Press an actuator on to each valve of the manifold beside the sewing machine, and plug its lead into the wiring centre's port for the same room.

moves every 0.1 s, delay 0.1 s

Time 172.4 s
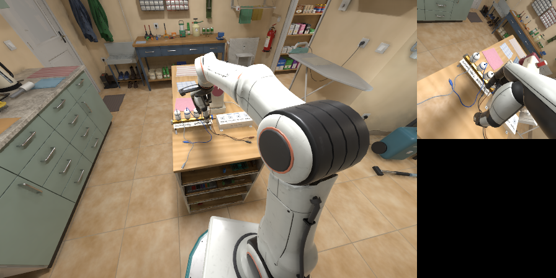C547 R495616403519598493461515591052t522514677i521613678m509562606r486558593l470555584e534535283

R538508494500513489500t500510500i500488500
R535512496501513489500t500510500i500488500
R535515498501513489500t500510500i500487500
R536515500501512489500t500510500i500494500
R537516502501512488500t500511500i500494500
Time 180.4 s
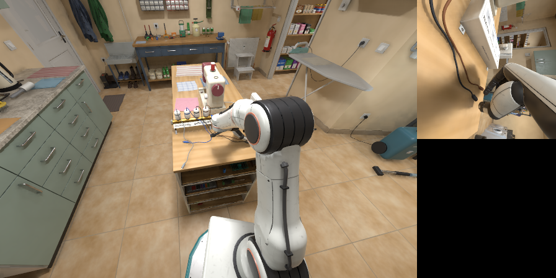C547 R565659402568571482527499596011t521543677i522589678m509561603r486559590l469556580e534545302

Rl500500502
Ri500501500r500499502l501500502
Rl501500502
Ri500501500r500499501l500500502
Rt500495501i499508502
Rt499479503i498524503l500500501
Rt500459502i499538502
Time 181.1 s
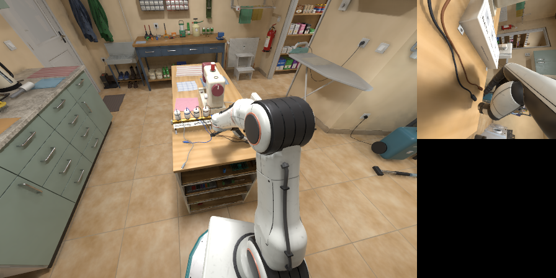C547 R565658402568571481527499596015t521541677i522593678m509562606r486557593l469556584e534544301

Rt501455499i500546497
Rt501467496i501532495l501499501
Rt500482496i501516496
Rt500492498
Rt500496499
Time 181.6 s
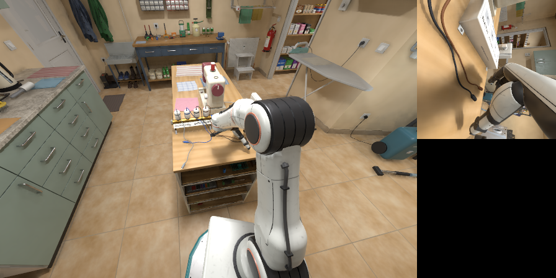C547 R565658402568571482527499596094t522488676i521644678m509562606r486557593l470555585e534544301

hold
Rt500507501i500496501
Rt500512501i500491501
Rt500512501i500489501
Rt500512500i500493499
Rt500513500
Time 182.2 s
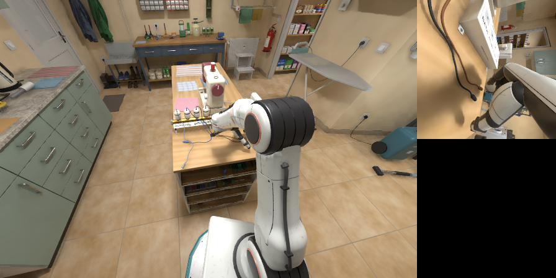C547 R565658402568571482527499596083t522494677i521635680m509562606r486557593l470555585e534544301

Rt500512500i500495499
Rt500512500i500491499
Rt500511500i500490500
Rt500510499i500489500
Rt500509494i500488494
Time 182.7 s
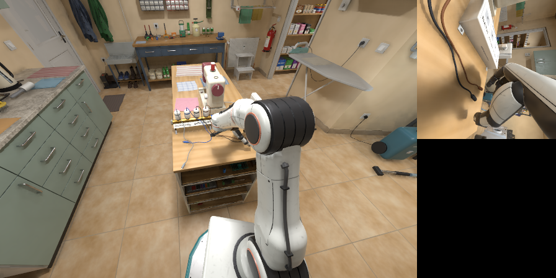C547 R565658402568571482527499596056t522515677i521622678m509562606r486557593l470555585e534544301

Rt500509487i500489490
Rt500508485i501489482
Rt500503492i502489485
Rt501506490i502489490
Rt502510493i502490497
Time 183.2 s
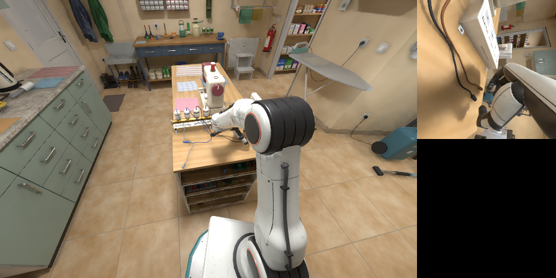C547 R565658402568571482527499596032t522529661i523602660m509562606r486557593l470555585e534544301

Rt502512494
Ri500495500
Ri500497500
Rt500502500
hold
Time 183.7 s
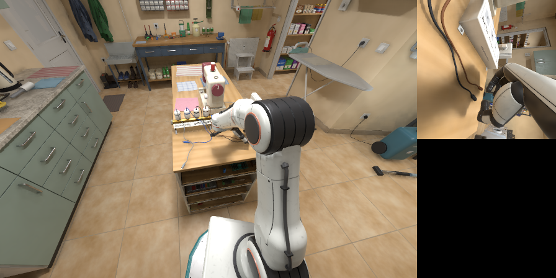C547 R565658402568571482527499596013t524542654i524591657m509562605r486557593l470555585e534544301

Rt500498500i500499499
Rt500501499i500496498m500500498r500500499l500500499
Rt500501501i500499500m499500500r500500501l500501500
Rt500502500i500498500r500500499
Rt500501501i500501501m500500501r500500501l500500501
Ri500501500l500499500
hold
R501499499500500499500
R502501498499499498500
R503505496499497496500
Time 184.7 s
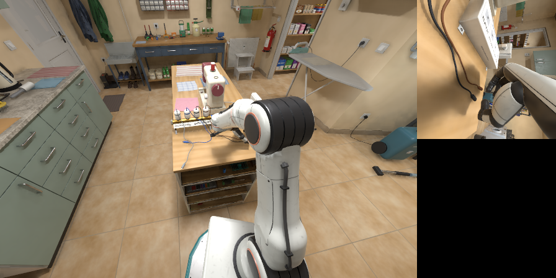C547 R565658402568571481527499596011t524543655i525590656m509561605r486557594l470555585e534545302

R506508494499495494500
R507511494498494493500
R507514495498494493500
R506515496499495494500
R503513497
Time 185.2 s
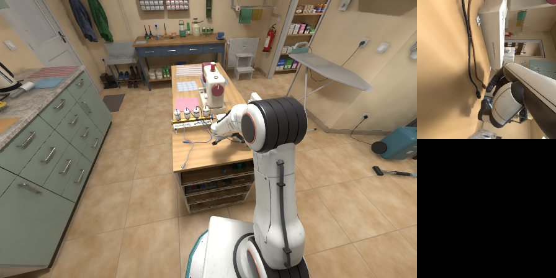C547 R568664400578562486518500598011t524543655i525590656m509561605r486557594l470555585e533546304

R500510497500499499500
hold
hold
R501499499
hold
hold
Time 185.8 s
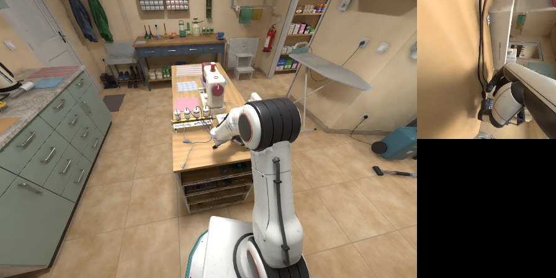C547 R569668400579560487516500599011t524543655i525590656m509561605r486557594l470555585e532548306

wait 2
R500500499
R501501499
R501501499
R501501499
hold
R501500499
